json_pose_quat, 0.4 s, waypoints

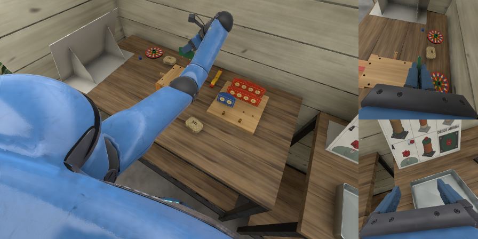R 453 -441 106, 81 -14 -57, -17 -99 0, 94. L 727 397 185, 0 71 -71, 100 0 0, 11. Base. Head 32 55. Camera 91 38 633, 49 30 -82, 53 -85 0
{"right": {"position": [0.453, -0.441, 0.106], "rotation": [0.039, 0.883, -0.077, 0.461], "gripper": 0.094}, "left": {"position": [0.727, 0.397, 0.185], "rotation": [0.269, -0.652, -0.655, -0.271], "gripper": 0.011}, "base": [0.000, 0.000, 0.000], "head": [0.558, 0.962]}

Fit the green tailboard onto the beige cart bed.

{"left": {"position": [0.706, 0.398, 0.148], "rotation": [0.270, -0.656, -0.650, -0.272], "gripper": 0.000}, "head": [0.556, 0.961]}
